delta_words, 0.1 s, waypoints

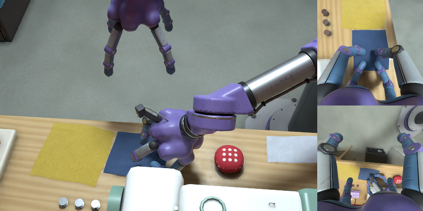R -73 705 713, 0 100 0, 72 0 -70, 195, tips 0 -110 179, 109 0 179, 0 109 179, -109 0 179. L -50 846 477, -53 84 14, -40 -39 83, 45, tips 0 32 179, 32 0 179, 0 -32 179, -32 0 179. Camera 1639, -3 80 59, 100 3 0

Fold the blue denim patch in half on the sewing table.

R right 0 L down 4 tipaway 0 open 1t500501500m500500500r500500500
